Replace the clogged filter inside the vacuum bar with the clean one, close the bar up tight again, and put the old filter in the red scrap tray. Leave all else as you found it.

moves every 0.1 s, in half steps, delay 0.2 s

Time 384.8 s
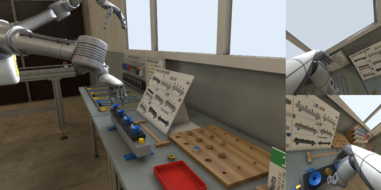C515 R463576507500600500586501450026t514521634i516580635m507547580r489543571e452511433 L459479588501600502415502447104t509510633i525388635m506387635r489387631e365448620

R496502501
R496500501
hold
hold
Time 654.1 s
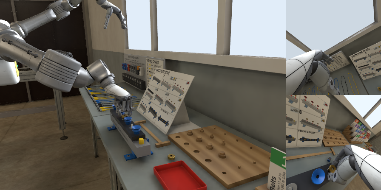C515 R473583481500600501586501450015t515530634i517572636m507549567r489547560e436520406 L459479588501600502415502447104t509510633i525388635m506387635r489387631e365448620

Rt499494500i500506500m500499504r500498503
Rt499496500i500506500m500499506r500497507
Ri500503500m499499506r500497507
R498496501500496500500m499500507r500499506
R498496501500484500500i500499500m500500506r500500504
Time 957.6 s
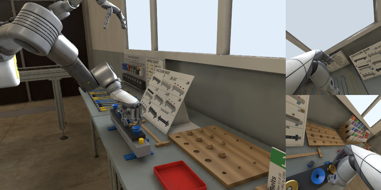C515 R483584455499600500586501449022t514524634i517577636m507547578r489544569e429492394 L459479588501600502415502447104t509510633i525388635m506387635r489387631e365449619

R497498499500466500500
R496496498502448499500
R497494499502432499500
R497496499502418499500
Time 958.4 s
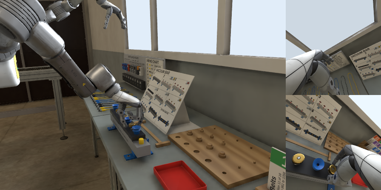C515 R483584455500600499598501521021t514524634i516577635m507547580r489544571e420480387 L459479588501600502415502447104t509510633i525388635m506387635r489387631e365449619

R497496499501430502500
R499496498500444500500
R500494500502458499500
R499496498502472499500
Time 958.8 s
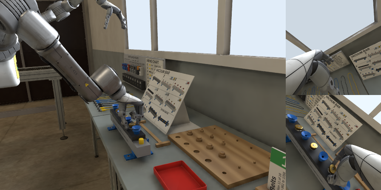C515 R483584455499600498572502569021t514524634i516577635m507547580r489544571e419477388 L459479588501600502415502447104t509510633i525388635m506387635r489387631e365449619

R497498499500476500500
R497500499499476498500
R494498502497476499500
R494498502498472501500
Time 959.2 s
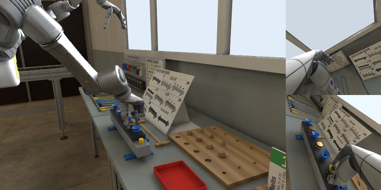C515 R484584454500600500556500583021t514524634i516577635m507547580r489544571e421474390 L459479588501600502415502447104t509510633i525388635m506387635r489387631e365449619

R493498505498468501500
R493496507501472502500
hold
R497496502
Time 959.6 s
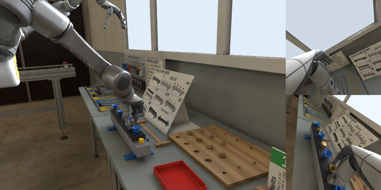C515 R483584455501600500538500592021t514524634i516577635m507547580r489544571e423474392 L459479588501600502415502447104t509510633i525388635m506387635r489387631e365449619

hold
Ri500501500
Rt500504500i500497500
Rt501505500
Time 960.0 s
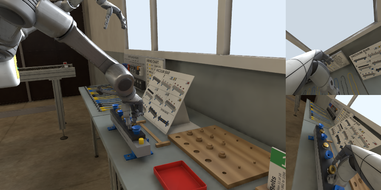C515 R483584455500600500535500594021t514524634i516577635m507547580r489544571e423474392 L459479588501600502415502447104t509510633i525388635m506387635r489387631e365449619

Ri500496500
Rt501504500i500496500
Rt500499500i500496500
Ri500496500
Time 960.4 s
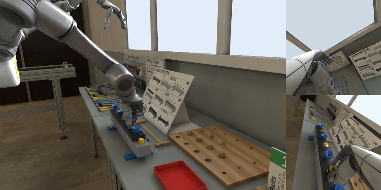C515 R483584455500600500535500594016t515528634i516573635m507547580r489544571e423474392 L459479588501600502415502447104t509510633i525388635m506387635r489387631e365449619

Ri500496500
Ri500496500
R497498499499508498500t500502500i500499500
R498498497497522499500t501507499i501495499m500500499r500500499
R498498497499530498500t501511498i501491497m500500496r500500497
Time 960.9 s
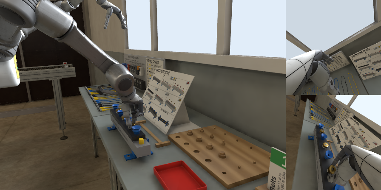C515 R483584455500600500536500593015t515527634i516570636m507547580r489544571e423474392 L459479588501600502415502447104t509510633i525388635m506387635r489387631e365449619

R497496499502528499500t501511497i502489496
R497496502502524499500t500510498i501487497m500500497r500500497
R497496502502524499500t500510498m500500497r500500497
R492496503502524499500t501510498i501488497m500500497r500500497
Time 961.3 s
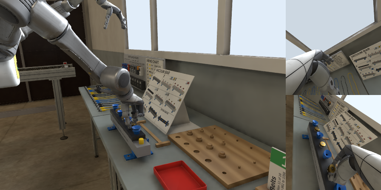C515 R483584455500600499552501585011t515531634i517570635m507547576r489544568e421474390 L459479588501600502415502447104t509510633i525388635m506387635r489387631e365449619

R491498501502524499500t501512497m500500497r500500497
R493498500502530499500t501511497m500500497r500501497
R494498502502546499500t501511497m500500497r500501497
R494498502502558499500t501510497m500500497r500501497
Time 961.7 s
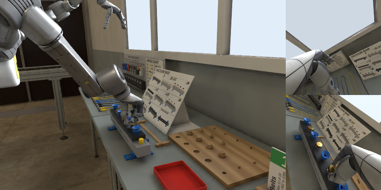C515 R483584455500600498566501575011t515531634i516569636m507547573r489544564e419476388 L460479588501600502415502447104t509510633i525388635m506387635r489387631e365449619

R497498502502572499500t500510498m500501497r500501498
R497498502502586499500t500510498
R497498502500594500500t500510498r500502499
R495498503500594500500t501511497m500501499e535542519
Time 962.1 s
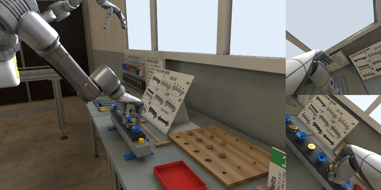C515 R483584455499600499592501540012t515531634i516569635m507548569r489545561e419480387 L459479588501600502415502447104t509510633i525388635m506387635r489387631e365449619

R495498503497586499500t501511497
R495498503497578499500t500510497
R494498502497564499500t500511497
R496498501497550499500t500510497
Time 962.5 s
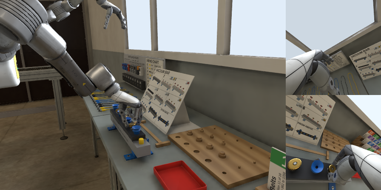C515 R483584455499600500598501478012t515531634i516569635m507549568r489547560e425488391 L459479588501600502415502447104t509510633i525388635m506387635r489387631e365449619

R497498502498530501500t500510498
R497498502498514501500t500510498
Rt500510498
Rt500511497
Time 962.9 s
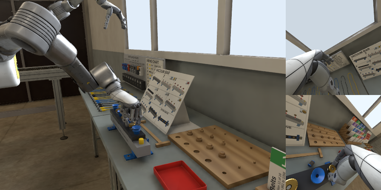C515 R483584455499600500587501450012t515531634i516569635m507549568r489547560e429492394 L459479588501600502415502447104t509510633i525388635m506387635r489387631e365449619

Rt500508498i502491498
Rt500504499i501496499
Rt500499500i499500500
Ri499500500
Rt500499500i500500499
Rt500499500i500500499
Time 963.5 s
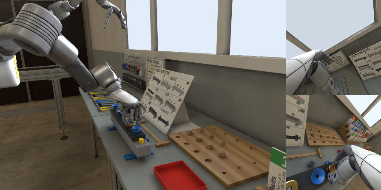C515 R483584455499600500586501449015t515529634i516571635m507549568r489547560e429492394 L459479588501600502415502447104t509510633i525388635m506387635r489387631e365449619

Rt500498500i501501500
Rt499495500i500506500m500500501r500499501
Ri500506500m500499506r500498505
Ri500504500m500498508r500497507
Rt500499500i500501500m500498508r500497507
R496496501500492500500m500500506r500499506
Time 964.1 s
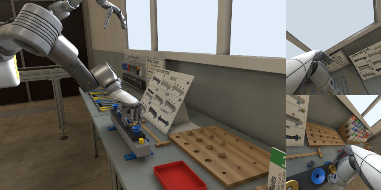C515 R483584455499600500586501449021t514525634i516577635m507547573r489545565e429492394 L459479588501600502415502447104t509510633i525388635m506387635r489387631e365449619

R496496501500478500500m500500504
R497496499500458500500
R497498499502442499500m500500502r500500501
R497498499502428499500
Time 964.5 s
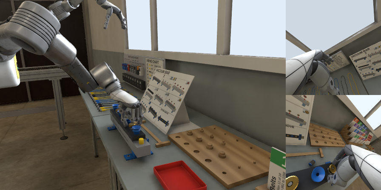C515 R483584455499600499593501463021t514524634i516577635m507547579r489544570e427490392 L459479588501600502415502447104t509510633i525388635m506387635r489387631e365449619

R497496499502418499500
R499496498502410499500
R497496499502404499500
R497496499502410499500
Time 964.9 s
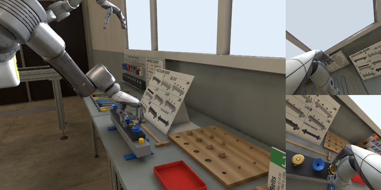C515 R483584455499600499598501518021t514524634i516577635m507547580r489543571e420482388 L459479588501600502415502447104t509510633i525388635m506387635r489387631e365449619

R499496498503424501500
R499498498501434502500
R500496500503448501500
R500496500502464499500
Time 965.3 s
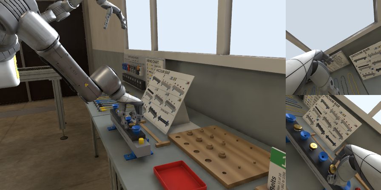C515 R483584455499600498574502568021t514524634i516577635m507547580r489543571e418478387 L459479588501600502415502447104t509510633i525388635m506387635r489387631e365449619

R497498499500474500500
R497498499499476498500
R494498499499476498500
R494500499497476499500
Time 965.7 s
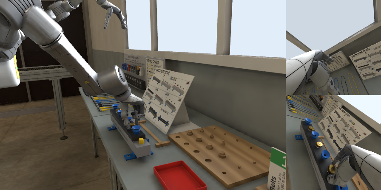C515 R484584455500600500557500582021t514524634i516577635m507547580r489543571e420475389 L459479588501600502415502447104t509510633i525388635m506387635r489387631e365449619

R494498502498470501500
R493498505498468501500
R493496507501476502500
hold
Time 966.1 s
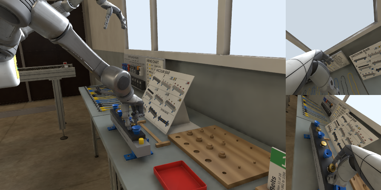C515 R483584455501600500540500592021t514524634i516577635m507547580r489543571e423474391 L459479588501600502415502447104t509510633i525388635m506387635r489387631e365449619

R496496501
R497496502
hold
Rt500501500i500499500
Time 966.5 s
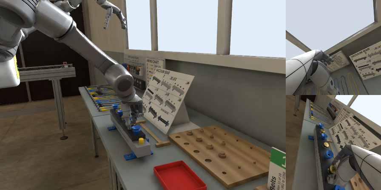C515 R483584455500600500535500594021t514524634i516577635m507547580r489543571e423474392 L459479588501600502415502447104t509510633i525388635m506387635r489387631e365449619

Rt501505500i500496500
hold
Rt501504500i500496500
Rt500501500i500496500
Rt500499500i500496500
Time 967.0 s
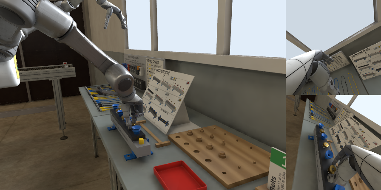C515 R483584455500600500535500594016t515528634i517574635m507547580r489543571e423474392 L459479588501600502415502447104t509510633i525388635m506387635r489387631e365449619

Ri500495500
Ri500495500
Rt500504499i500497499
Rt501509499i501494498m500500498r500500498
Rt501513497i502490496m500500496r500500497
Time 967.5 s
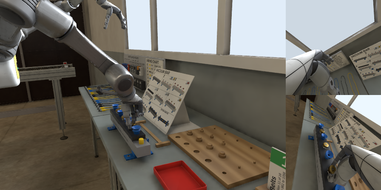C515 R483584455500600500535500594013t515529634i516569635m507547580r489543571e423474392 L459479588501600502415502447104t509510633i525388635m506387635r489387631e365449619

R499498498497512499500t501511498r500500497
R499498498497526499500t500511497i501489497m500500497r500500497
R497498499500530500500t500510498i501488497m500500497r500500497
R498496501502528499500t500510498i501489498m500500497r500500497
R498496501502524499500t500510498i501488497m500500497r500500497
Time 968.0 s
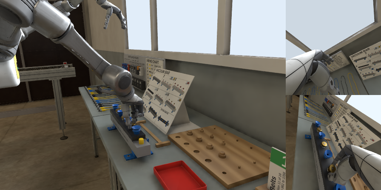C515 R483584455500600498548502588011t515531634i517569635m507547575r489543566e422474391 L459479588501600502415502447104t509510633i525388635m506387635r489387631e365449619

R496498501502522499500t500510497i501489497m500500497r500501497
R496498501502524499500t501511497m500500497r500501497
R494498499502526499500t501511497m500500497
R494498499502538499500t501511497m500500497r500501498
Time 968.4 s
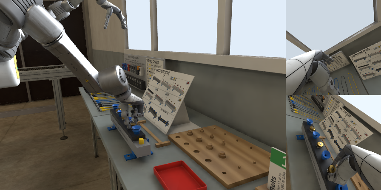C515 R483584455499600499562501579012t515530634i516568635m507547571r489544563e420476389 L459479588501600502415502447104t509510633i525388635m506387635r489387631e365449619

R496498501502552499500t501511497m500501498
R496498501502562499500t501511497i502490497m499501498r499501499
R496496501500576500500t500510498i502489497r499502499
R496496501500590500500t500510498
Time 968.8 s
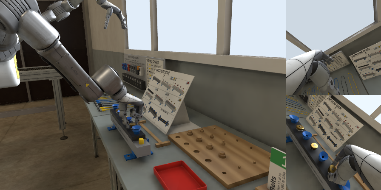C515 R483584455499600499584501554012t515530634i516569635m507548568r489545561e418478387 L459479588501600502415502447104t509510633i525388635m506387635r489387631e365449619

R497498502499594498500t500510498
R497498502497592499500t500510498
R494498502497584499500t500511497
R494498502498574501500t500511497
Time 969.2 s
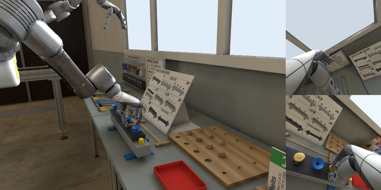C515 R484584455500600501600501493012t515530634i517568635m507548568r488547560e422485388 L459479588501600502415502447104t509510633i525388635m506387635r489387631e365449619

R494498502498558501500t500511497i501490497
R494498502497542502500t500510497i501489497
R494498502496522501500t500510498
Rt500510498
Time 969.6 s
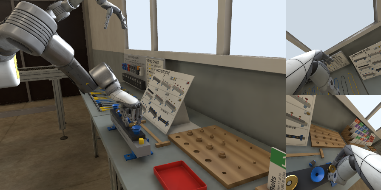C515 R483584455500600501588501452012t515531634i517569635m507548568r488547560e428493392 L460479588501600502415502447104t509510633i525388635m506387635r489387631e365449619

R496498501498502501500t500510498
Rt500510497i502489497
Rt500510497
Rt500507498i501491498
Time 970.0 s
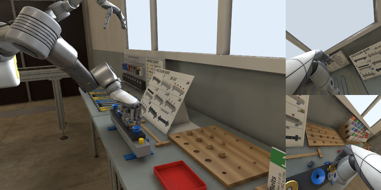C515 R483584455499600500586501449012t515531634i517569635m507548568r488547560e429494393 L459479588501600502415502447104t509510633i525388635m506387635r489387631e365449619

Rt500502499i500497499
Rt500499500i499500500
Ri500501500
Rt500499500
Rt500499500i500501500
Rt500497500i500502499
Rt499495500i500506499m500499503r500498503
Ri500505500m500499506r500499505
Rm500501508r500499506
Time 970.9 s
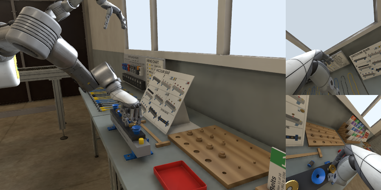C515 R483584455499600500586501449016t515528634i516573635m507548568r488547560e429494393 L459479588501600502415502447104t509510633i525388635m506387635r489387631e365449619

R498496501500498500500m500500507r501499506
R498496501500486500500i500499500m500500502r501499505
R497496499500470500500m500500502r500498504
R497498499502452499500m500500502r500499503
